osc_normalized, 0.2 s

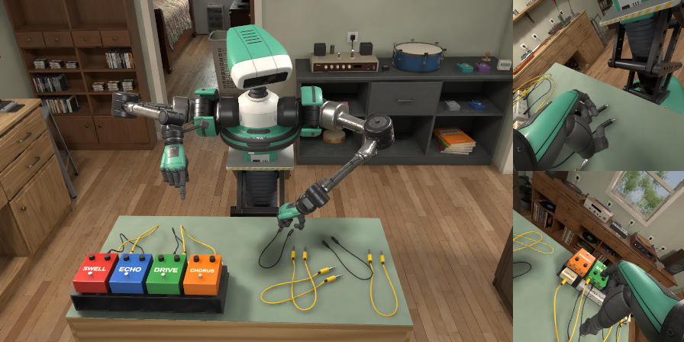R 480 -217 261, 8 9 -99, 99 9 9, 70, tips 15 -13 123, 15 101 125, 7 43 74, -10 40 66, -22 39 60. L 394 122 33, -8 4 -100, 46 89 0, 10, tips 17 -29 107, 18 -65 108, 6 -43 75, -10 -41 66, -21 -39 59. Base. Camera 1558 78 992, -85 -5 -53, -4 100 -3

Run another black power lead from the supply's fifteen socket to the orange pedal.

[0.000, 0.000, 0.000, 0.000, 0.000, 0.000, -0.46, 0.000, 0.000, 0.000, 0.000, 0.000, 0.000, 0.000, 0.000, 0.000, 0.000, 0.000, 0.000, 0.000, 0.000, 0.000, 0.004, -0.005, -0.095, 0.000, 0.000, 0.000, 0.78, 0.000, 0.000, 0.000, 0.000, 0.000, 0.000, 0.000, 0.000, 0.000, 0.000, 0.000, 0.000, 0.000, 0.000, 0.000, 0.000, 0.000, 0.000]
